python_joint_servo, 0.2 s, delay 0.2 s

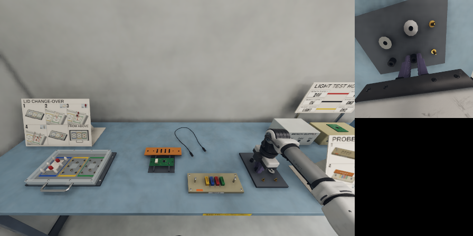R joints 88 89 -93 87 -91 87 -92, 646 -401 29, 0 -1 -100, -100 -3 0, 16. Torso joints 680. Base. Camera 258 2 609, 82 2 -57, 2 -100 0
arm.servo_j([1.538, 1.548, -1.618, 1.520, -1.596, 1.523, -1.613])
arm.gripper.move(0.016)
torso.move(0.680)
base.move(0.000, 0.000, 0.000)

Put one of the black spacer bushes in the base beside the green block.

arm.servo_j([1.539, 1.572, -1.598, 1.523, -1.574, 1.544, -1.613])
arm.gripper.move(0.010)
